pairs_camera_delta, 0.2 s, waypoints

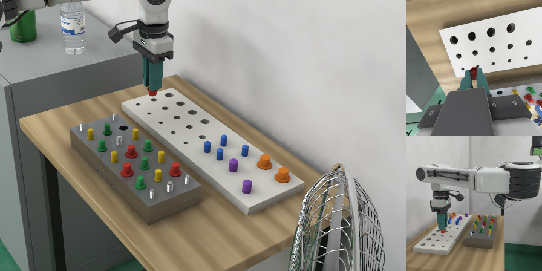R -118 -124 1425, -5 84 54, 59 46 -66, 15. Base. Camera 1560, 5 -84 -54

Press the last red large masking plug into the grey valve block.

position x=-22 y=+25 z=-38 rotation rx=-0.5 ry=-0.1 rz=+0.1 grip=-15
